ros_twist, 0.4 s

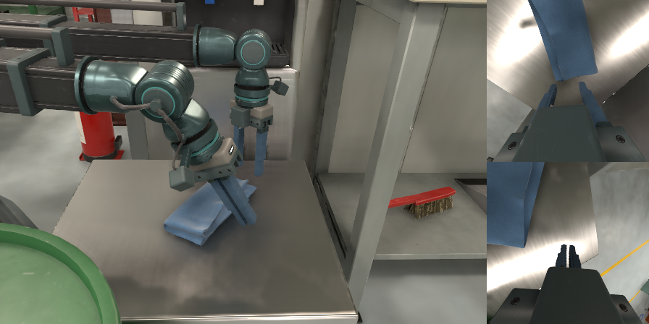R 419 -659 516, 33 -33 -88, 35 -83 44, 4. L 573 -529 489, -5 -4 -100, 0 100 -4, 45. Camera 56 -971 909, 64 57 -52, 68 -74 3

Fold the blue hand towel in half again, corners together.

right_twist: {linear: {x: 0.003, y: 0.001, z: -0.046}, angular: {x: 0.00, y: 0.00, z: 0.00}}
right_gripper: {position: 0.007}
left_twist: {linear: {x: 0.001, y: -0.002, z: -0.046}, angular: {x: 0.00, y: 0.00, z: 0.00}}
left_gripper: {position: 0.045}
